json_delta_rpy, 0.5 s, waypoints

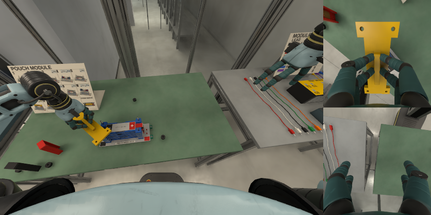R 449 -439 340, 0 0 -100, -25 97 0, 112, tips 19 -66 131, 19 66 131, -19 66 131, -19 -66 131. L 358 351 183, 0 1 -100, 82 -57 0, 7, tips 18 12 130, 19 -12 131, -19 -12 131, -19 12 130. Base. Head 0 54. Camera 126 0 622, 58 0 -81, 0 -100 0

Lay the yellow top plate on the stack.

{"right": {"position": {"x": -0.2, "y": -0.5, "z": -0.2}, "thumb": {"thumb_x": 0.0, "thumb_y": 0.2, "thumb_z": 0.1}, "index": {"index_x": 0.0, "index_y": -0.3, "index_z": 0.1}, "middle": {"middle_x": 0.0, "middle_y": -0.3, "middle_z": 0.1}, "ring": {"ring_x": 0.0, "ring_y": 0.4, "ring_z": 0.2}}, "left": {"position": {"x": 4.9, "y": -108.5, "z": 5.0}, "rotation": {"roll": -0.3, "pitch": 0.2, "yaw": 38.1}, "grip": 0.00, "thumb": {"thumb_x": 0.0, "thumb_y": -18.9, "thumb_z": -10.0}, "index": {"index_x": 0.0, "index_y": 29.1, "index_z": -17.1}, "middle": {"middle_x": 0.0, "middle_y": 29.0, "middle_z": -17.0}, "ring": {"ring_x": 0.0, "ring_y": -28.8, "ring_z": -16.9}}, "base": {"forward": 0.0, "left": -0.1, "turn_left": 0.0}}
